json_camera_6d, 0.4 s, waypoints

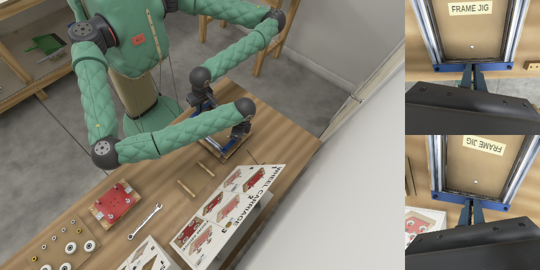R 148 9 1038, -1 49 87, 31 -83 47, 7. L -13 -123 1111, -2 50 87, -85 45 -28, 7. Base. Camera 974, 2 -49 -87
{"right": {"position": [0.148, 0.009, 1.038], "rotation": [-0.950, -0.278, 0.141, 0.311, -0.825, 0.471], "gripper": 0.007}, "left": {"position": [-0.013, -0.123, 1.111], "rotation": [0.526, 0.744, -0.412, -0.850, 0.449, -0.275], "gripper": 0.007}, "base": [0.000, 0.000, 0.000]}

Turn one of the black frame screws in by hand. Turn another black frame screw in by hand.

{"right": {"position": [0.148, 0.009, 1.039], "rotation": [-0.384, -0.806, 0.450, 0.923, -0.329, 0.198], "gripper": 0.004}, "left": {"position": [-0.014, -0.123, 1.111], "rotation": [-0.140, 0.862, -0.488, -0.990, -0.131, 0.053], "gripper": 0.004}, "base": [0.000, 0.000, 0.000]}
